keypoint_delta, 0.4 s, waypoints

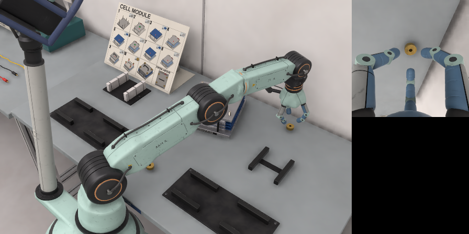R 413 927 1036, 13 99 7, 86 -15 48, 44, tips 0 -30 147, 26 15 146, -26 15 146. Base. Camera 991, -2 66 75, 100 2 0

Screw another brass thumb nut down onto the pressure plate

R508547504495501497503500501t500500500i500500500m500500500 B500500500
